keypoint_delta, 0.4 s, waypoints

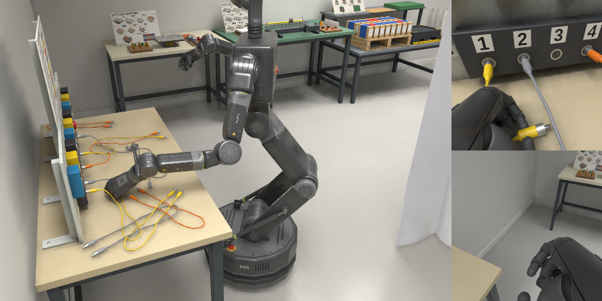R -253 644 2091, -48 83 -28, -50 0 87, 12, tips 17 28 106, 17 66 108, 6 44 74, -10 40 66, -21 39 60. L -444 884 1283, -26 83 49, 88 1 47, 2, tips 18 -34 106, 19 -57 107, 7 -44 71, -10 -40 63, -21 -39 57. Base. Camera 880, -1 48 88, 100 2 0

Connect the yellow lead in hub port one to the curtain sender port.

R500500500501500495497500503t500500500i500500500m500500500r500500499l500500500 L524475493493498499501498503t501487494i502512494m500500495r500500495l500499496 B500500500
